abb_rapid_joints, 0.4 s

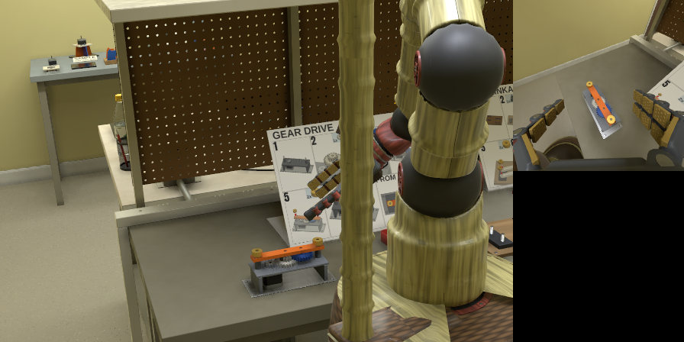R joints 29 -28 71 106 70 53 40, 434 12 190, 43 62 -66, 81 -58 -1, 132. Torso joints 248. Base. Camera -763 663 783, 86 -38 -35, -42 -91 -5
MoveAbsJ [29.5,-27.6,71.5,106.1,70.4,52.9,39.6], vmax, fine, tool0;
g_MoveTo 131.9;
Set_torso [248.3];
Set_base [0.0,0.0,0.0];

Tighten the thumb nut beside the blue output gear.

MoveAbsJ [29.8,-27.8,72.0,106.0,70.9,53.7,37.9], vmax, fine, tool0;
g_MoveTo 131.7;
Set_base [0.0,0.1,0.0];
